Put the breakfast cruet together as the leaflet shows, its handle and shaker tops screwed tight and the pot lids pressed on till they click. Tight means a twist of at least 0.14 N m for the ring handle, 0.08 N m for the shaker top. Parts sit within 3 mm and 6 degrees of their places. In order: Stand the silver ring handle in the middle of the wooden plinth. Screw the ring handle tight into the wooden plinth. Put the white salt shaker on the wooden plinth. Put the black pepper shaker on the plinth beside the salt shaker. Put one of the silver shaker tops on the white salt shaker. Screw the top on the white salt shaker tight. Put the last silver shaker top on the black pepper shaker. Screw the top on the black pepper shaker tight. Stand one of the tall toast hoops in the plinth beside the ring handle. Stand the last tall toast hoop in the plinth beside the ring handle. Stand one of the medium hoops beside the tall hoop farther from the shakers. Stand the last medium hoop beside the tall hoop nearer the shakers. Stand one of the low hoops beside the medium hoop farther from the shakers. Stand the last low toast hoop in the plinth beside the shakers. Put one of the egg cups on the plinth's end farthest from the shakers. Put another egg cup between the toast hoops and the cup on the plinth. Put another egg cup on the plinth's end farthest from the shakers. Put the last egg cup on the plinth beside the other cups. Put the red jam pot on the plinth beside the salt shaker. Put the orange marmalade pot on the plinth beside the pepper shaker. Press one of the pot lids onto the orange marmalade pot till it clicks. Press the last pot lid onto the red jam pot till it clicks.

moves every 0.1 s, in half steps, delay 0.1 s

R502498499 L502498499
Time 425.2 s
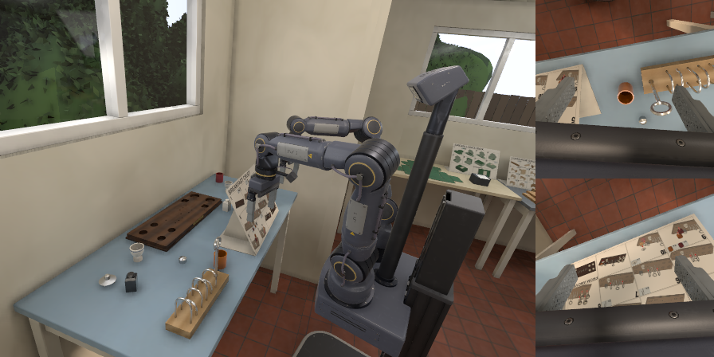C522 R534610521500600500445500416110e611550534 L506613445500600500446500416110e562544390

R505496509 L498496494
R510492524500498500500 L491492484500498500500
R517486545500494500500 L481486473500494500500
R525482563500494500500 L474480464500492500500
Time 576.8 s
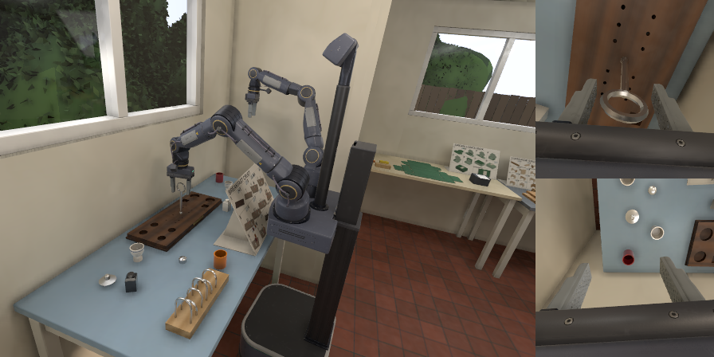C522 R484570653500600500479500402077e555531627 L414648539500600501400500502061e468550497

L504498498500400500500
L504498498500398500500
L502498499500396500500
L502498499500396500500
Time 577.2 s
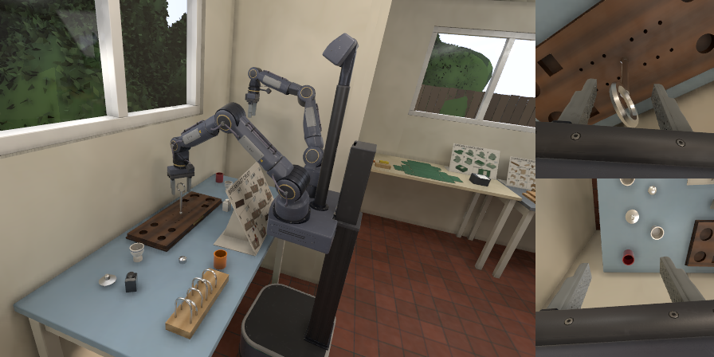C522 R484570653500600500479500402077e555531627 L414648539500600500427500432061e471548502

L502498499500398500500
L502498499500400500500
L501498497500396500500
L501498497500396500500
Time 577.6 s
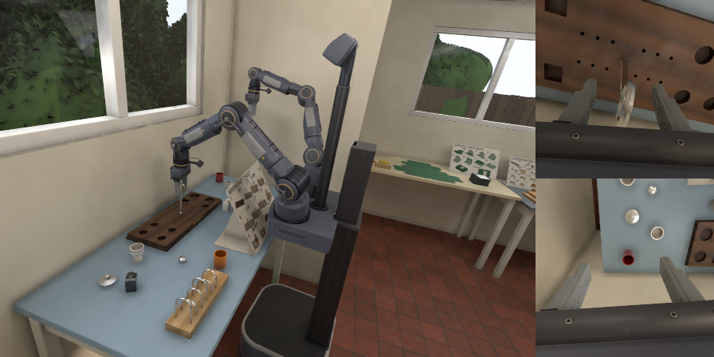C522 R484570653500600500479500402077e555531627 L414648539500600500496500400061e473547508

L502498499500398500500
L502498499500400500500
L502500499500396500500
L501500497500398500500
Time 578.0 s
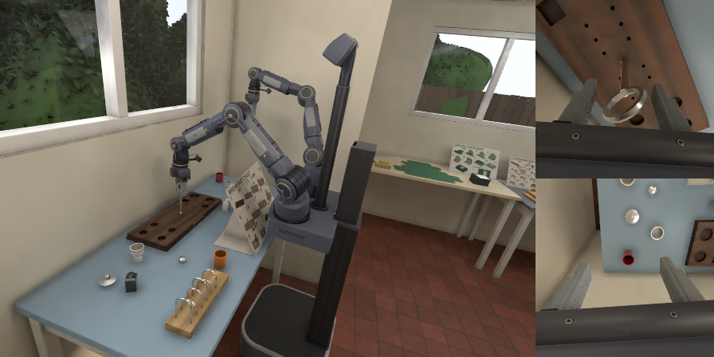C522 R484570653500600500479500402077e555531627 L414648539500600500569500427061e476546515

L501500497500398500500
L502500499500396500500
L502498499501398502500
L502498499501400502500
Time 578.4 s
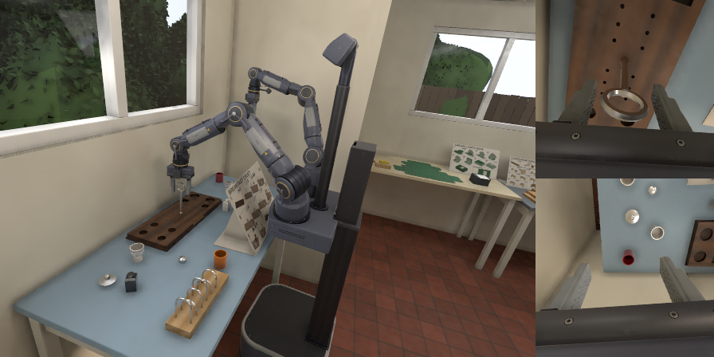C522 R484570653500600500479500402077e555531627 L414648539500600500600500497061e478547522

L503498497500398500500
L501498497500396500500
L501498497500398500500
L501498497500404500500
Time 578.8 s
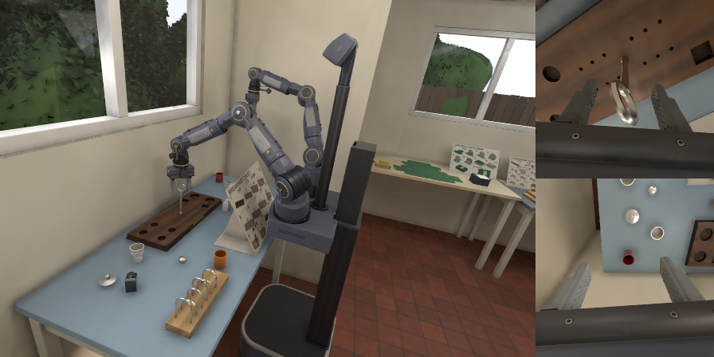C522 R484570653500600500479500402077e555531627 L414648539500600500574500568061e481549528

L501500497500422500500
L502498499500448500500
L501498497500474500500
hold
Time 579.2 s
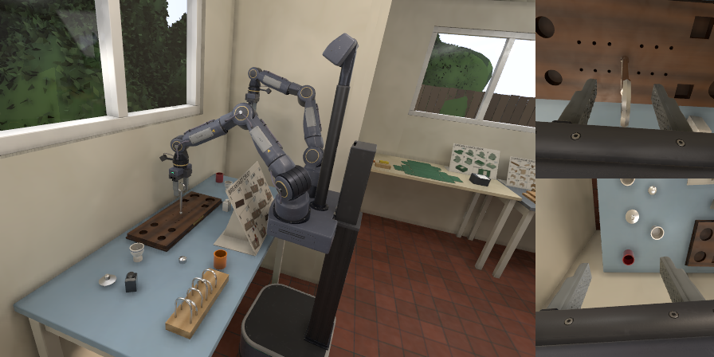C522 R484570653500600500479500402077e555531627 L414648539500600500531500595061e482551533

hold
L504500498500502500460
L504500498500502500460
L502498499500500500460
L501498497500500500460
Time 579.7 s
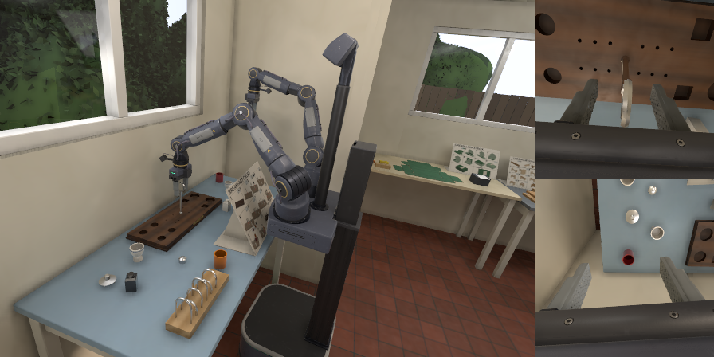C522 R484570653500600500479500402077e555531627 L414648538500600500530500595051e483551533

L501498497500500500463
hold
hold
hold
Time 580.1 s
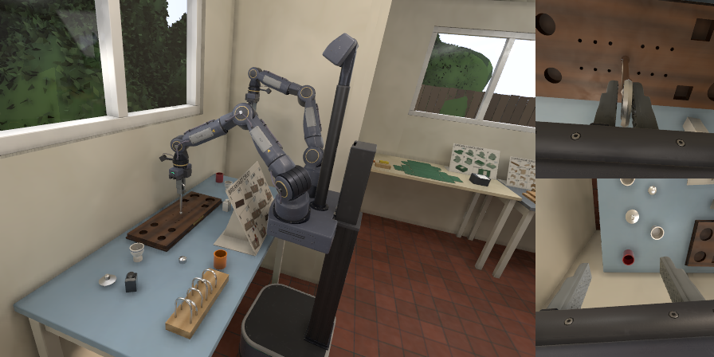C522 R484570653500600500479500402077e555531627 L414648539501600500530500595010e483551533

hold
hold
L501500497500506500500
L501500497500526500500
L501502497500548500500
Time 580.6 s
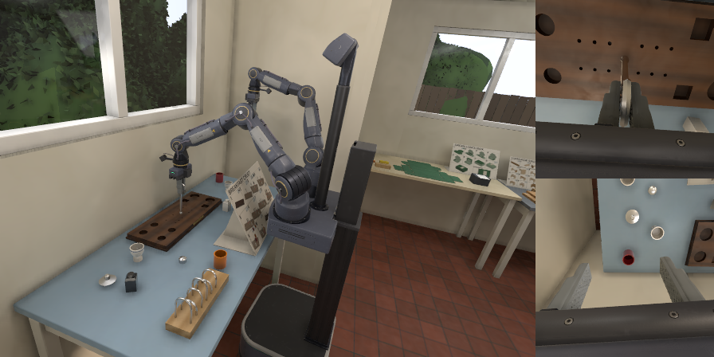C522 R484570654500600500479500402077e556531627 L414648539501600500532500595009e482551533

L501502497500570500500
L501502497500584500500
L501502497500588500500
L501502497502590499500
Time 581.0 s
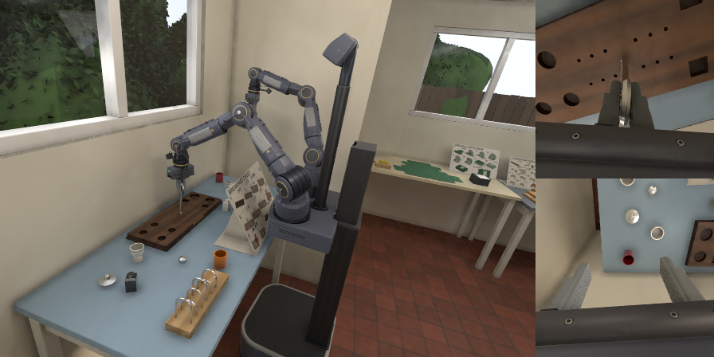C522 R484570653500600500479500402077e555531627 L414648539500600499573500568009e481549529

L501502497502592499500
L501502497500594500500
L501500497500594500500
L501502497502590499500
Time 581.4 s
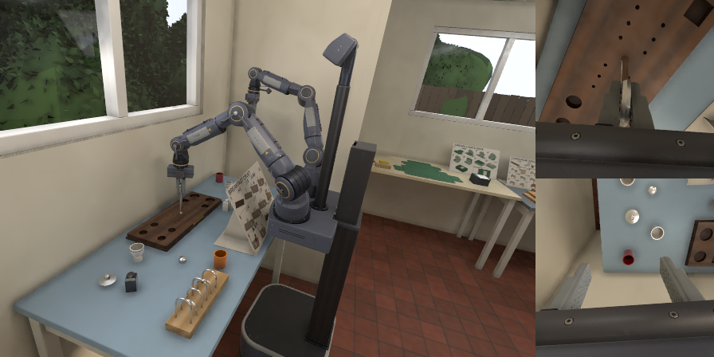C522 R484570653500600500479500402077e555531627 L414648539500600499600500505009e479547523

L503502497502592499500
L503502497500590500500
L503500497500590500500
L503500497500592500500
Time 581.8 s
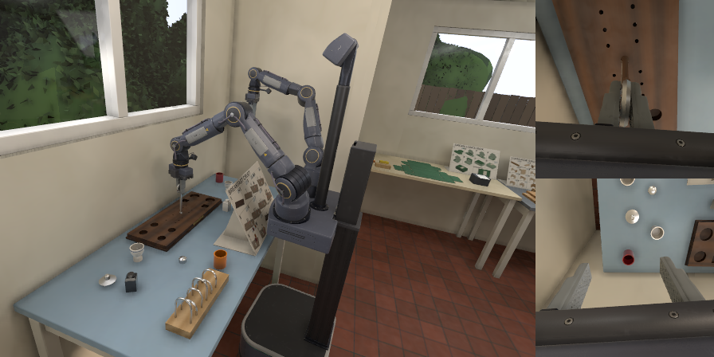C522 R484570654500600500479500402077e555531627 L414648539499600500580500440009e477546517

L503502497499592498500
L503502497499590498500
L503502497500590500500
L503500497500590500500
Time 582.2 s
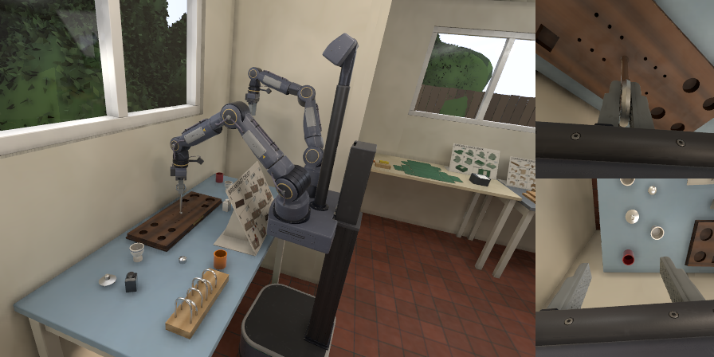C522 R484570653500600500479500402077e556531627 L414648539499600500523500403009e474547511

L503502497499592498500
L503502497499590498500
L503502497500590500500
L503500497500592500500
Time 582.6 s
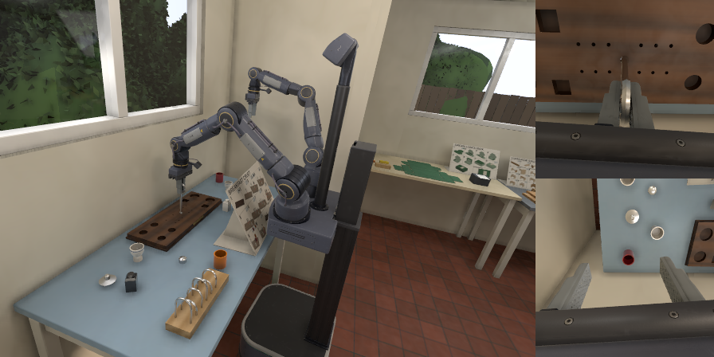C522 R484570653500600500479500402077e556531627 L414648539500600500455500411009e472548505

L502502495500592500500
L502502495499590498500
L502502495499592498500
L502502495500590500500
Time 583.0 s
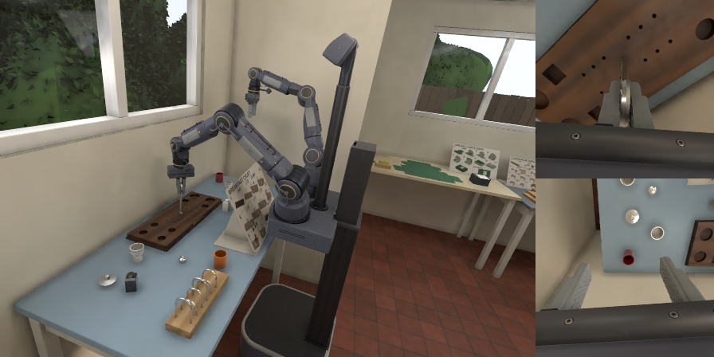C522 R484570654500600500479500402077e556531627 L414648539500600500408500461009e470549500

L502502495500590500500
L502500495500590500500
L502502495500592500500
L502502495498592501500
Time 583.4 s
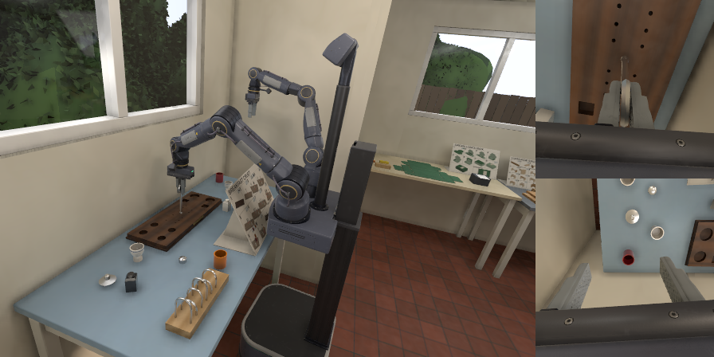C522 R484570654500600500479500402077e556531627 L414648539500600501404500528009e468551495

L502502495500590500500
L500502496500592500500
L500502496500590500500
L500502496500590500500
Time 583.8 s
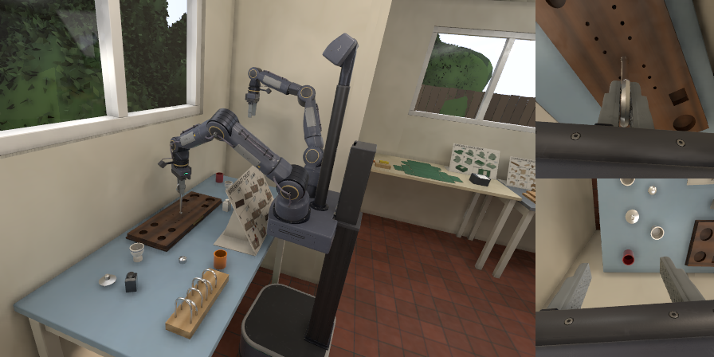C522 R484570653500600500479500402077e556531627 L414648539500600500445500583009e466554491

L500502496500592500500
L500500496500588500500
L500502496500570500500
L500502496500544500500
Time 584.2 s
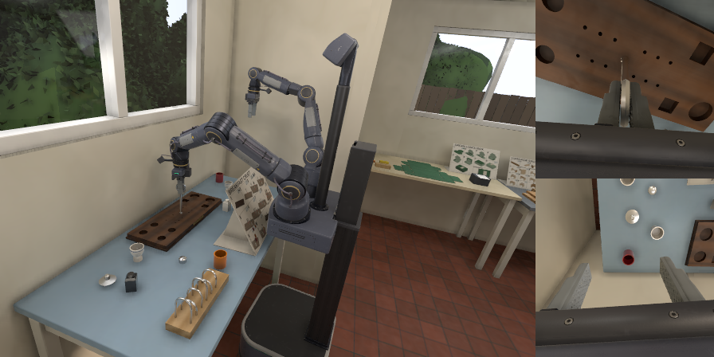C522 R484570653500600500479500402077e555531627 L414648539501600500510500600009e464556488

L501502497500522500500
hold
hold
L502498499500500500500
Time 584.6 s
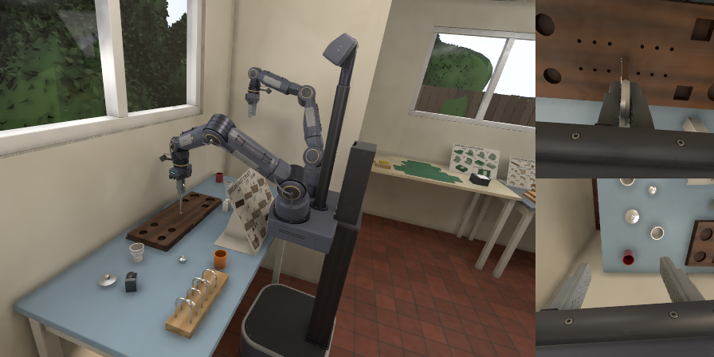C522 R484570653500600500479500402077e555531627 L414648539500600500531500595009e464557487

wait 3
L501498497500498500540
L501498497500498500540
L501498497500500500540
L502498499500500500540
L502498499500500500540
L502500499500500500537
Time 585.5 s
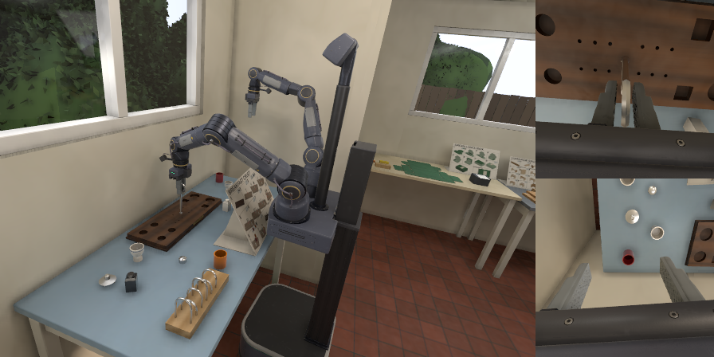C522 R484570653500600500479500402077e555531627 L414648539500600500530500595024e464557487

hold
hold
L502498499500496500500
L502500499500476500500
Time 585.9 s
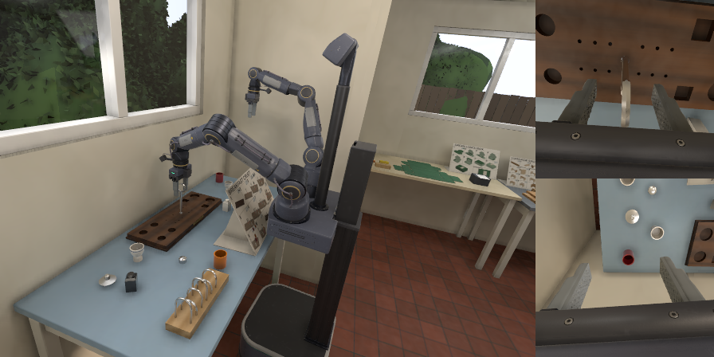C522 R484570653500600500479500402077e555531627 L414648539500600500530500595061e464557487

L501502497500452500500
L501500497501426502500
L502498499501408502500
L504498498500400500500
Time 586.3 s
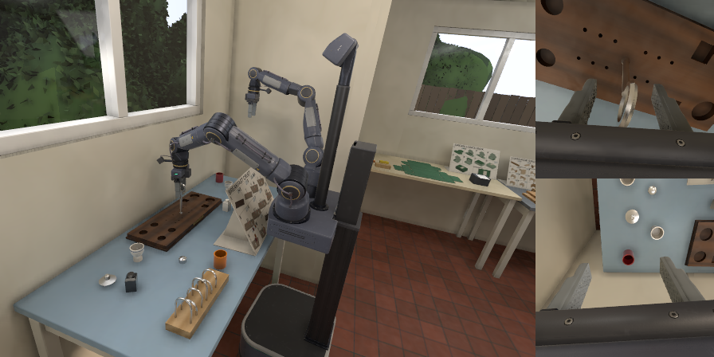C522 R484570653500600500479500402077e555531627 L414649538500600500496500600061e464556488

L503498497500398500500
L501496497500396500500
L502496499500398500500
L502498499500396500500
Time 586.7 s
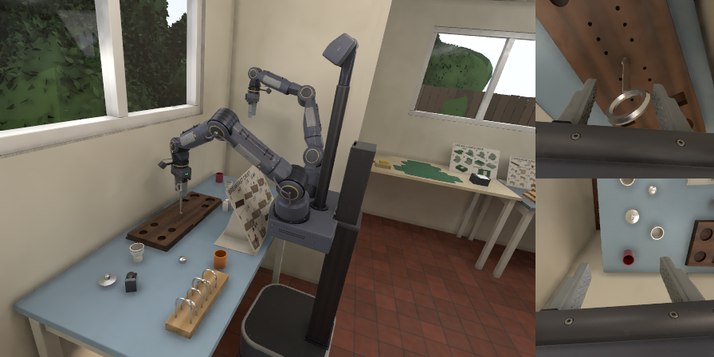C522 R484570653500600500479500402077e555531627 L414648538500600500427500569061e467553493

L502500499500396500500
L502500499500398500500
L502498499500398500500
L502498499500400500500
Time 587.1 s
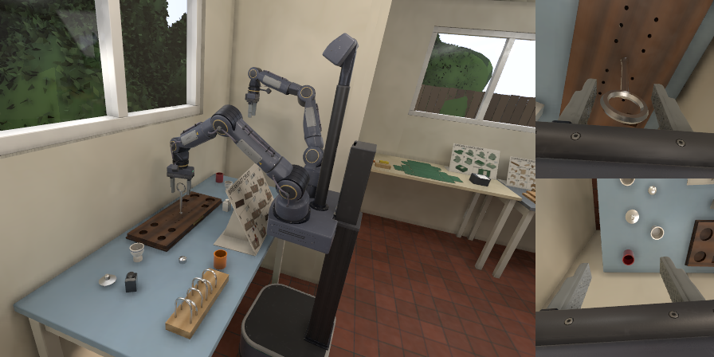C522 R484570653500600500479500402077e555531627 L414648538500600500400500496061e469550498

L501500497500396500500
L502500499500396500500
L502498499500396500500
L502498499500396500500
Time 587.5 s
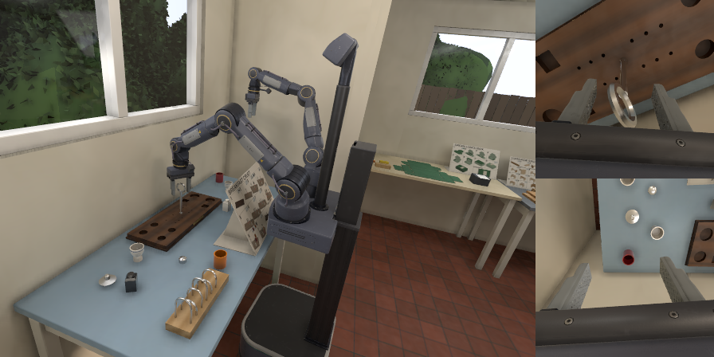C522 R484570653500600500479500402077e555531627 L414649538500600500431500428061e471548503

L501498497500398500500
L501498497500398500500
L502498499500396500500
L502498499500396500500
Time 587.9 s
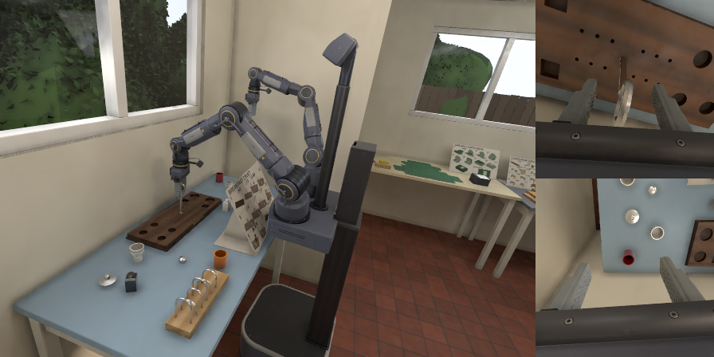C522 R484570653500600500479500402077e555531627 L414648538500600500502500400061e474547509

L502498499500396500500
L504498498500398500500
L504498498500398500500
L502500499500398500500
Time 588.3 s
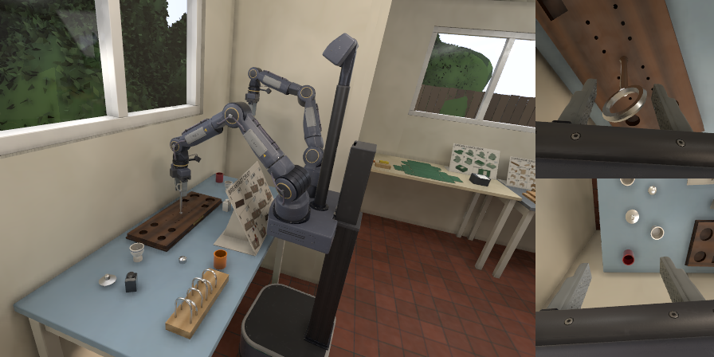C522 R484570653500600500479500402077e555531627 L414648538500600500573500431061e476547516

L502500499500400500500
L502498499500398500500
L502498499500398500500
L501498497498398501500
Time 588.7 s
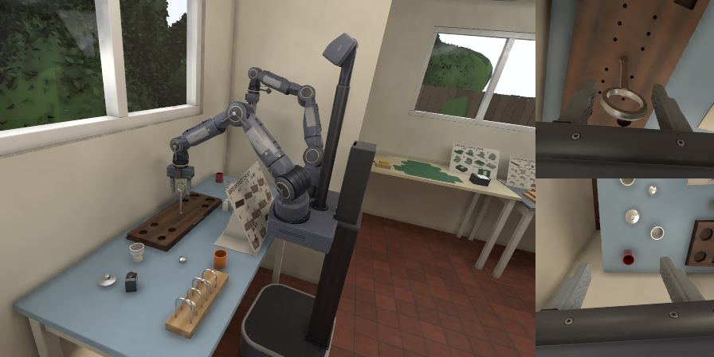C522 R484570653500600500479500402077e555531627 L414648539501600500600499503061e479548523

L501498497499396503500
L502498499501398502500
L501498497500400500500
L501500497500422500500
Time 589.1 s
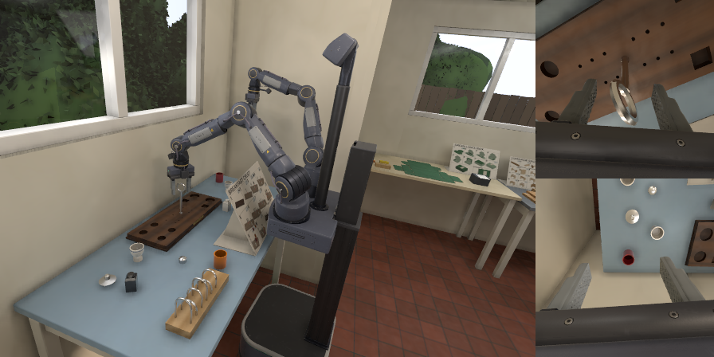C522 R484570653500600500479500402077e555531627 L414648539500600500569500573061e481549530

L502500499500442500500
L501498497500470500500
L501498497500490500500
hold
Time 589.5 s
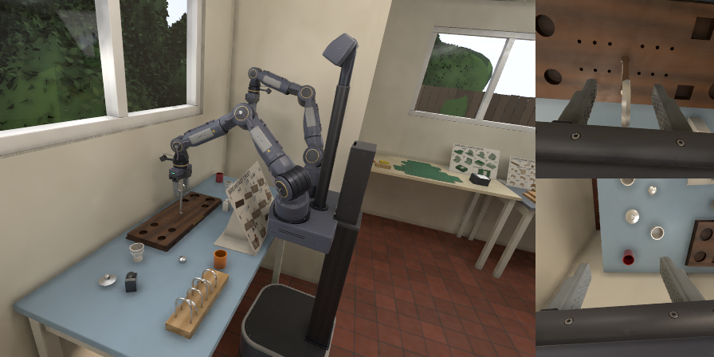C522 R484570654500600500479500402077e555531627 L414648538500600500531500595061e482551533

L502500499500502500460
L502498499500502500460
L501498497500500500460
hold
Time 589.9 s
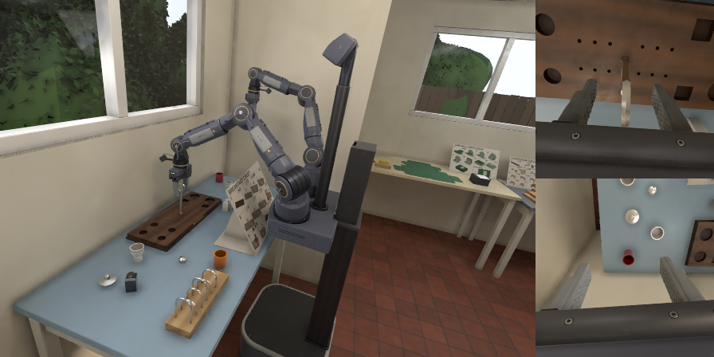C522 R484570653500600500479500402077e555531627 L414648539501600500530500595061e482551533

hold
L502498499500500500460
L502498499500500500467
hold
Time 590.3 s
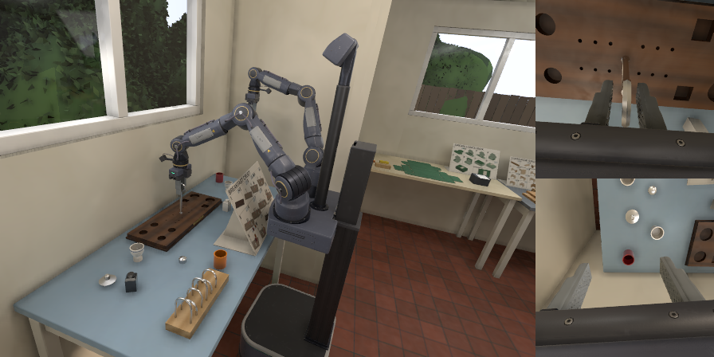C522 R484570653500600500479500402077e555531627 L414648538501600500530500595021e482551533

hold
hold
hold
hold
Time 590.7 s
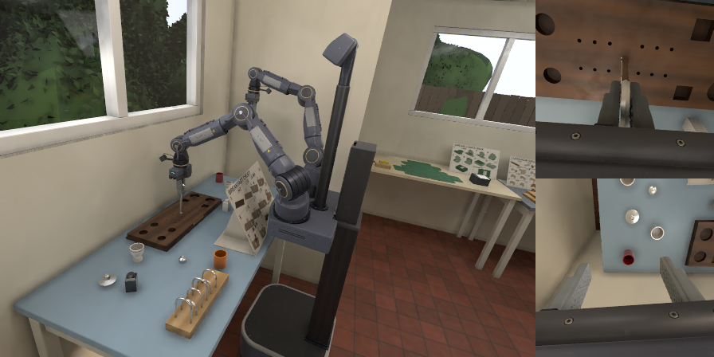C522 R484570654500600500479500402077e555531627 L414648539501600500530500595009e482551534

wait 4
L500500496
hold
hold
L500500494501512502500
L500502494501532502500
L500502496500556500500
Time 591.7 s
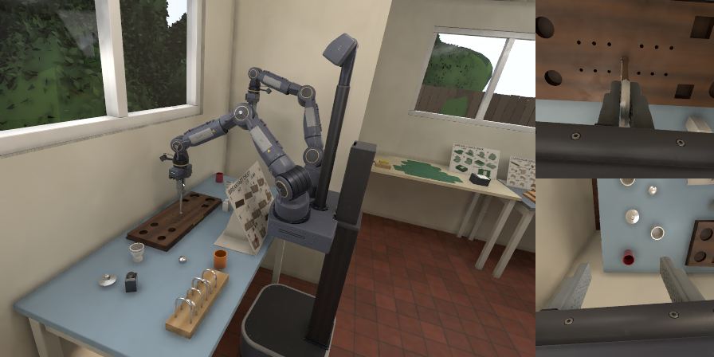C522 R484570654500600500479500402077e556531627 L414648539500600500536500593009e482551533

L500502496500576500500
L502502495500588500500
L502502495500594500500
L502502495500592500500
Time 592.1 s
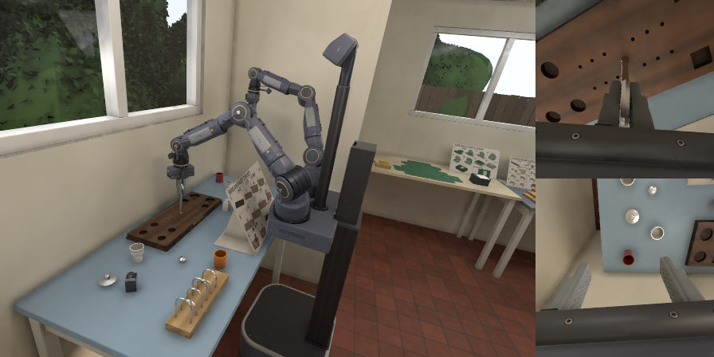C522 R484570654500600500479500402077e555531627 L414648539500600500581500558009e481549529

L502502495500592500500
L502502495500592500500
L502502495500594500500
L502502495500592500500
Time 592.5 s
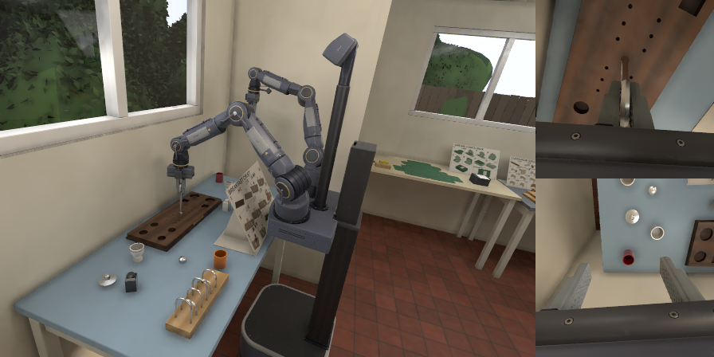C522 R484570654500600500479500402077e555531627 L414648539500600500600500492009e479547522

L502502495500594500500
L502502495500592500500
L502502495500592500500
L502502495499592498500
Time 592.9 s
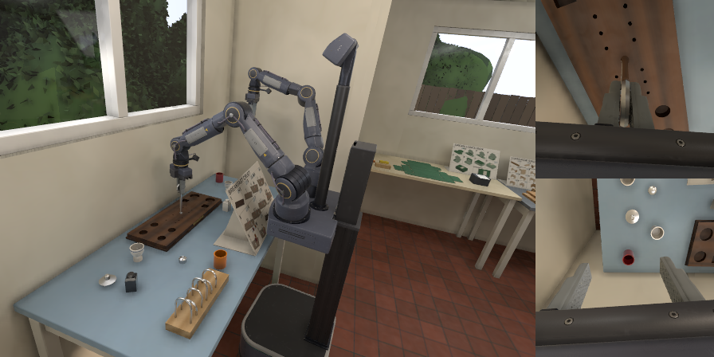C522 R484570654500600500479500402077e556531627 L414648539499600500571500430009e476546516

L502502495499592498500
L502502495500592500500
L502502495500594500500
L502502495500594500500
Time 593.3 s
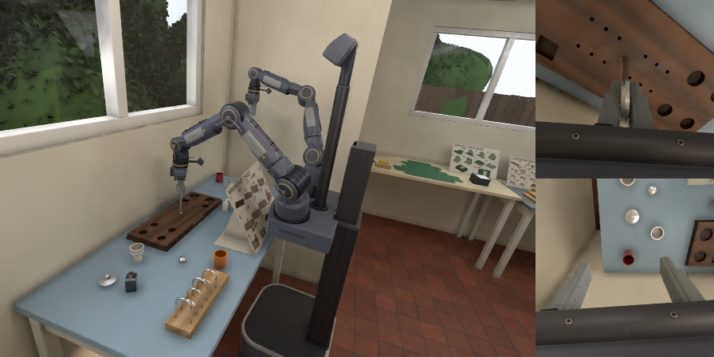C522 R484570654500600500479500402077e556531627 L414648539499600500511500401009e474547510

L502502495500594500500
L501502493500592500500
L501502493500592500500
L501502493500592500500
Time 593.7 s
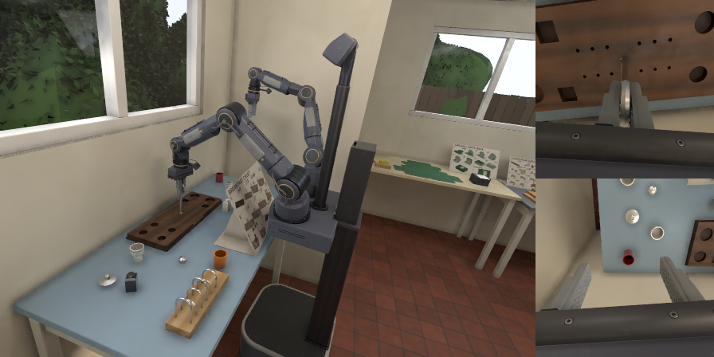C522 R484570654500600500479500402077e556531627 L414648539500600501444500417009e472548505

L501502493500592500500
L501502493498592501500
L501502493498590501500
L501502493498592501500
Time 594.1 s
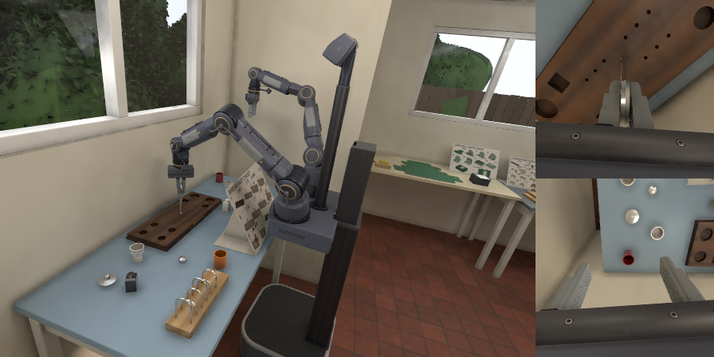C522 R484570654500600500479500402077e556531627 L414648539500600501404500473009e470549499

L501502493498592501500
L501502493498594501500
L501502493498592501500
L501502493500592500500
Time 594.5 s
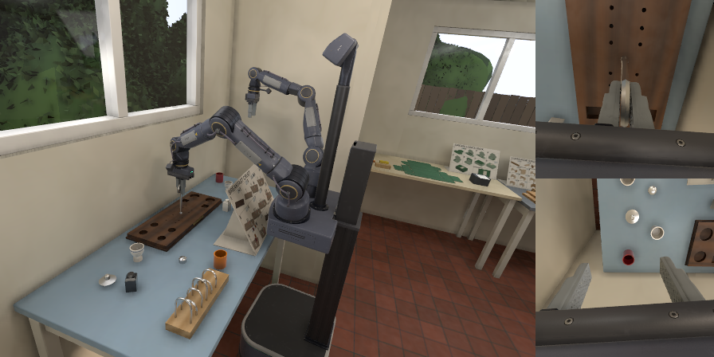C522 R484570654500600500479500402077e556531627 L414648539500600501409500541009e468551495

L501502493500592500500
L501502493500592500500
L501502493500590500500
L501502493500592500500
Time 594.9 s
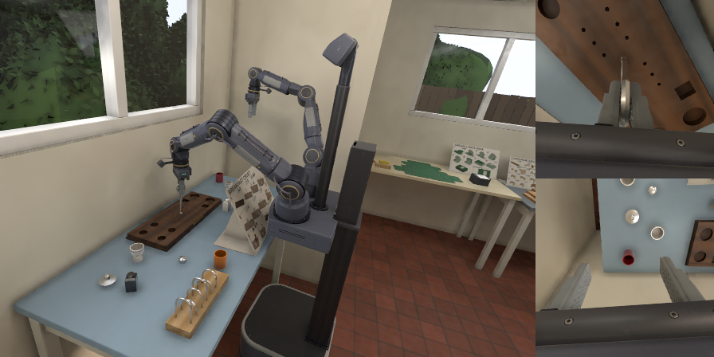C522 R484570654500600500479500402077e556531627 L414648539501600500456500590009e466554491

L501502493500592500500
L500502494500584500500
L500502494500564500500
L500502494500540500500
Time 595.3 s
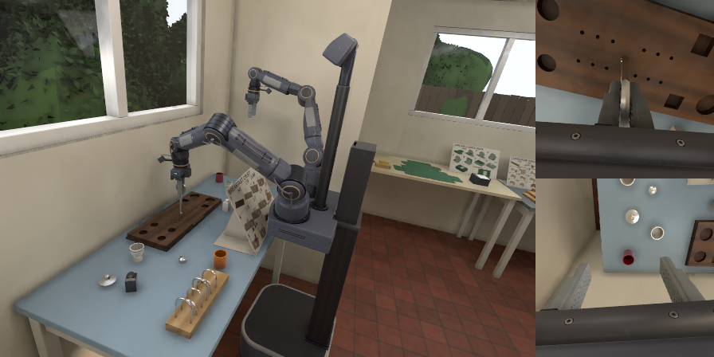C522 R484570653500600500479500402077e556531627 L414648539501600500518500598009e464557487

R501498497 L500502494500518500500
hold
hold
L501498497
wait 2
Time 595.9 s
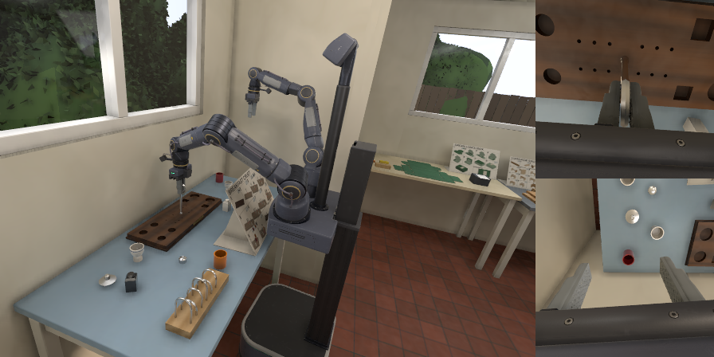C522 R484570653500600500479500402077e555531627 L414648539501600500531500595009e463558487

hold
L502498499
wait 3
L502498499500500500540
L502498499500500500540
L502498499500500500540
L502498499500500500540
L502498499500500500540
L502498499500500500537
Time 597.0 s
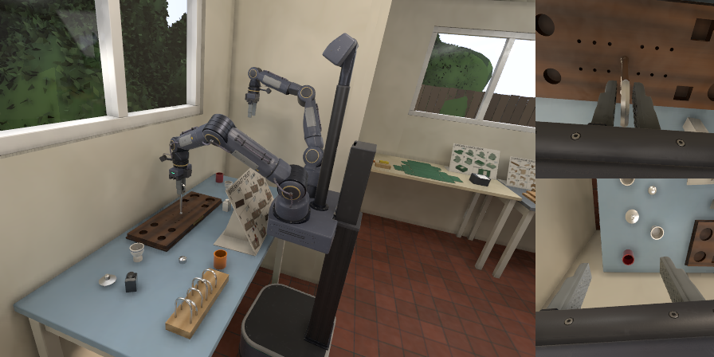C522 R484570653500600500479500402077e555531627 L414648539501600500531500595024e463557487

hold
hold
hold
L503500497500484500500
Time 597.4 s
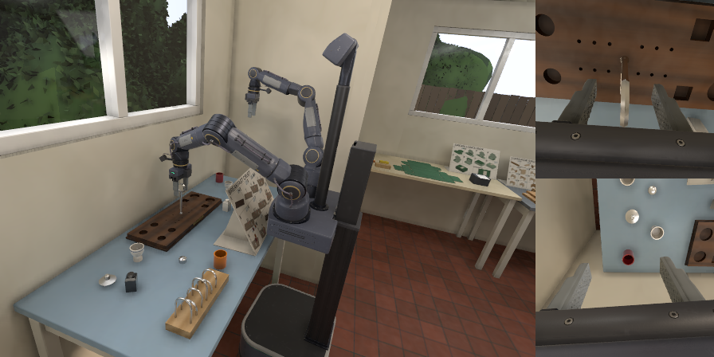C522 R484570653500600500479500402077e555531627 L414648539501600500531500595061e463558487

L501502493500460500500
L501502493501436502500
L501500497501414502500
L502498499500402500500
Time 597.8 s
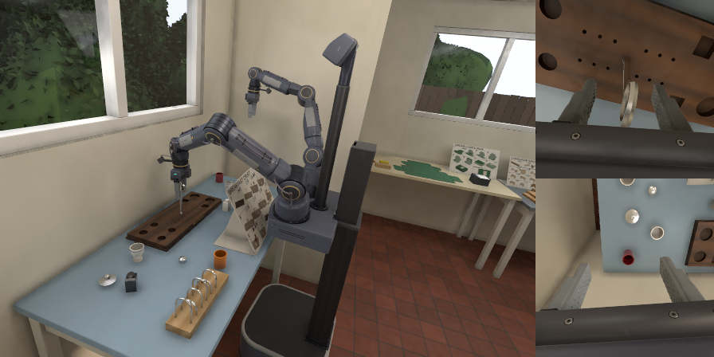C522 R484570653500600500479500402077e555531627 L414649538500600500503500600061e464556488

L500498500500398500500
L502498499500396500500
L502498499500396500500
L502498499500396500500
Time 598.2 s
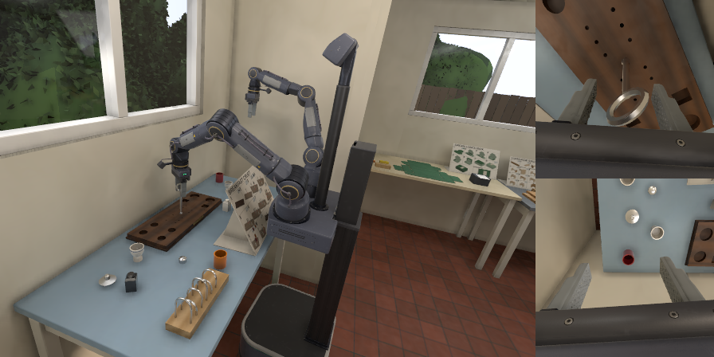C522 R484570653500600500479500402077e555531627 L414649538500600500433500574061e466553492

L502498499500396500500
L502498499500396500500
L502498499500398500500
L502498499500400500500
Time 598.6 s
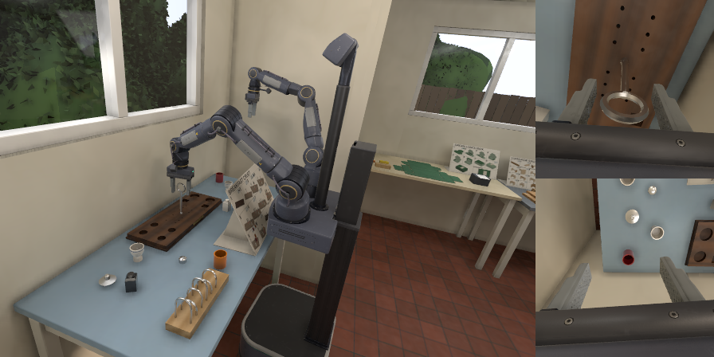C522 R484570653500600500479500402077e555531627 L414649538500600500400500504061e468550497

L502498499500396500500
L501498497500396500500
L501498497500398500500
L502498499500398500500
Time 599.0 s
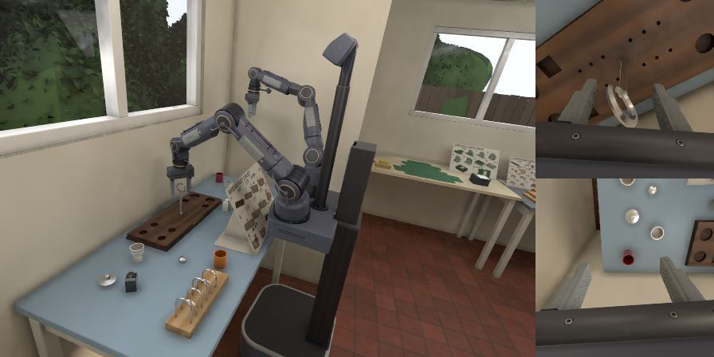C522 R484570653500600500479500402077e555531627 L414648538500600500426500433061e471548502

L502498499500398500500
L502500499500396500500
L502500499500396500500
L502500499500396500500
